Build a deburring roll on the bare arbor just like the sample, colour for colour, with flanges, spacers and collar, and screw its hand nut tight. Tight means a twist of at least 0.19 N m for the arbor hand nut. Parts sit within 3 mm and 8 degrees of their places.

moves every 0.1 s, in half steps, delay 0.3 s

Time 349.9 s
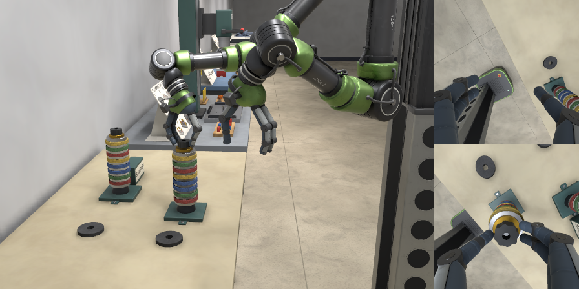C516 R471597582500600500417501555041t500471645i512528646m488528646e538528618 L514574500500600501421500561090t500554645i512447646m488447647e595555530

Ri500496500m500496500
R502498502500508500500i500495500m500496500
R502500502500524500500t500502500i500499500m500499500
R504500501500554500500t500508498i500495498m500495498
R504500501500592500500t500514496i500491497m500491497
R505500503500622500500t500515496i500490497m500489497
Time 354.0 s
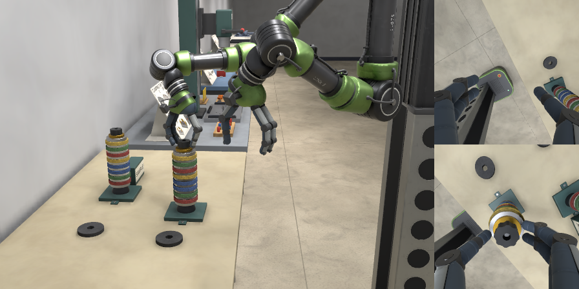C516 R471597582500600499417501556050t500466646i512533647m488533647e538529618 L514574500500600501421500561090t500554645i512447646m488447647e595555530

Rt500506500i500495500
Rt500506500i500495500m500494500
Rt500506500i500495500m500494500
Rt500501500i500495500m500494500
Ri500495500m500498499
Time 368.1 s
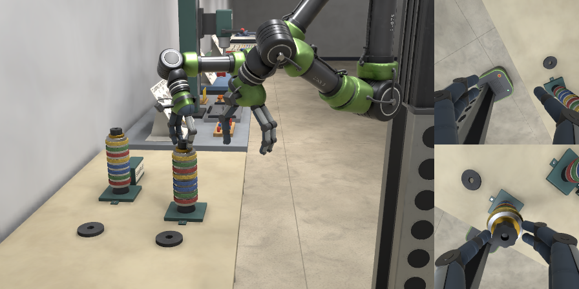C516 R471598582499600500437499578050t500466646i512532646m488533647e544535622 L514574500500600501421500561090t500554645i512447646m488447647e595555530

hold
hold
hold
hold
Rt500505500i500496501m500495500
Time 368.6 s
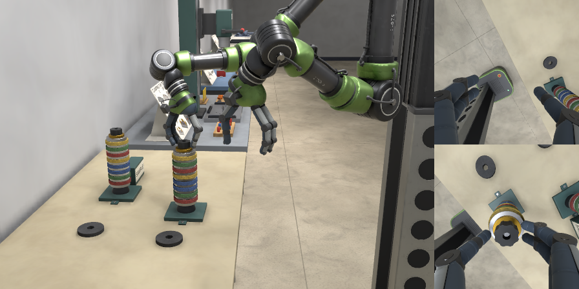C516 R471597582500600499416500555050t500466646i512532646m488533647e538529618 L514574500500600501421500561090t500554645i512447646m488447647e595555530

hold
Rt500506500i500495500m500495500
Rt500506500i500494500m500495500
Rt500506500i500494500m500495500
Rt500501500i500495500m500495500
Ri500494500m500495500
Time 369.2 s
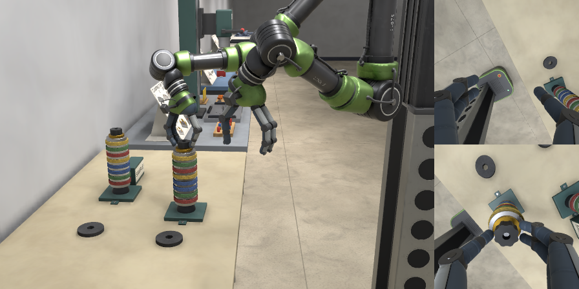C516 R471597582500600500416500555040t500471646i512528647m488528647e538528618 L514574500500600501421500561090t500554645i512447646m488447647e595555530

Ri500498500m500499500
R502500502500508500500t500508498i500496499m500496499
R502500502500524500500t500515495i500493497m500493497
R502500502500546500500t500519494i500489496m500489496
R503498503500570500500
R501498504500586500500t500516495m500489497
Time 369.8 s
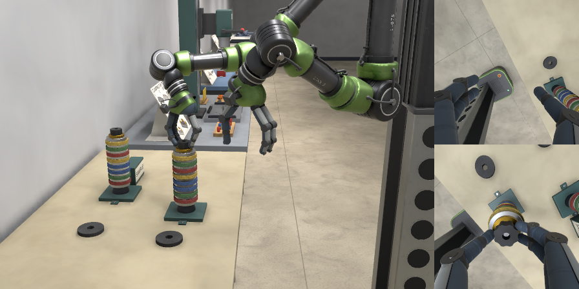C516 R471597582500600500418500557032t500473646i512522647m488523647e538528618 L514574500500600501421500561090t500554645i512447646m488447647e595555530

R501498504498596500500
R501498504498600500500
R502498502498602500500
R502498502498602500500
R502498502500602500500
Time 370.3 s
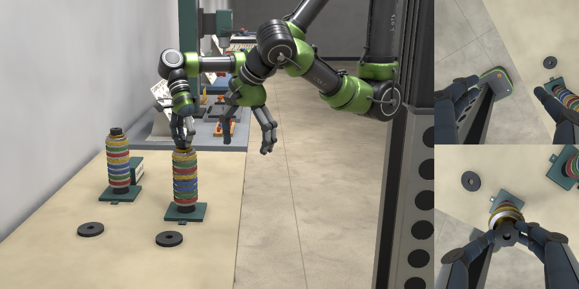C516 R471597582500600500455500589031t500475645i512522646m488523646e545535622 L514574500500600501421500561090t500554645i512447646m488447647e595555530

R509498502500602500500i500492497m500486496
R513498503500604500500
R516498500498604500500i500497499m500483495
R516498500498604500500
R512498499498594500500
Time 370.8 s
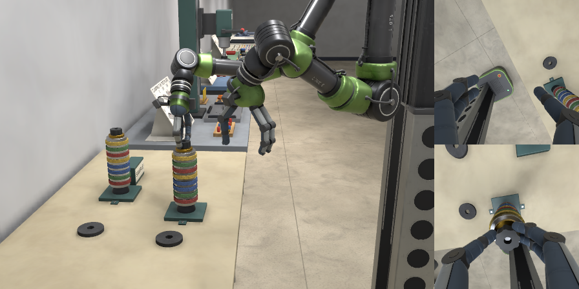C516 R469597582500600500523500597028t500477645i512517645m488526647e556543625 L513574500500600501421500561090t500554645i512447646m488447647e595555530

R514500497500580500500i500495498m500486496
R515500493500558500500
R516498490500536500500
R516498488
hold
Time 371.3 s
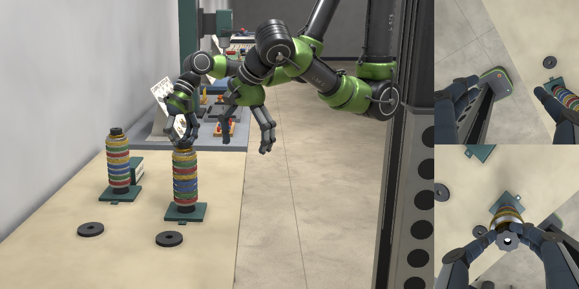C516 R470597584500600500576500565025t500477645i512512644m488526647e564547625 L513574501500600500421500562090t500554645i512447646m488447647e595555530

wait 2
Rt500510497m500489498
Rt500503499m500496499
Rt500499500i500501500m500501500
Rt500498500i500503500m500502500
Rt500497500i500504500m500503500
